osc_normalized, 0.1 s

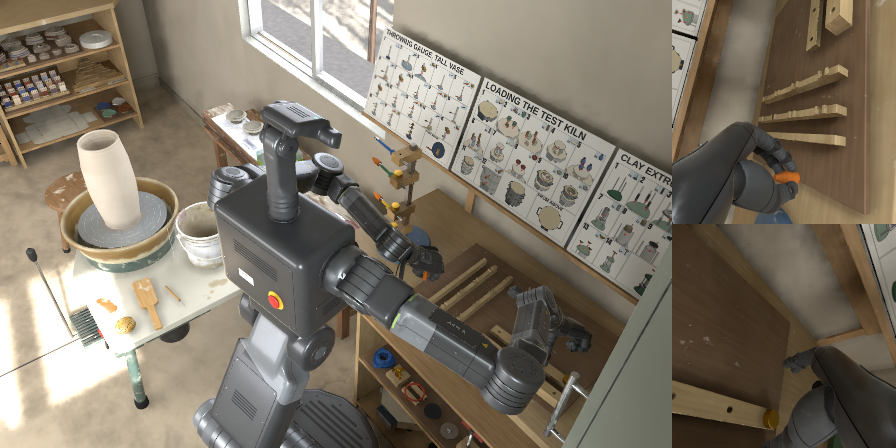R 407 -549 85, -14 -29 -95, 92 -39 -2, 96, tips 15 -12 123, 24 105 125, 6 107 125, -10 40 66, -21 39 60. L 396 -128 72, 32 27 -91, -64 77 0, 9, tips 15 -34 125, 24 -57 126, 6 -59 125, -10 -42 57, -22 -41 52. Base. Camera -620 -736 1315, 54 51 -67, 69 -73 0

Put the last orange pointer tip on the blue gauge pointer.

[-0.033, -0.067, -0.025, -0.020, 0.000, -0.055, -0.81, 0.000, 0.031, 0.000, 0.000, -0.037, 0.000, 0.000, -0.031, 0.000, 0.000, 0.000, 0.000, 0.000, 0.000, 0.000, -0.034, 0.063, 0.035, -0.067, 0.070, 0.028, 1.00, 0.000, 0.000, 0.000, 0.000, 0.000, 0.000, 0.000, 0.000, 0.000, 0.000, 0.000, 0.000, 0.000, 0.000, 0.000, 0.000, 0.000, 0.000]
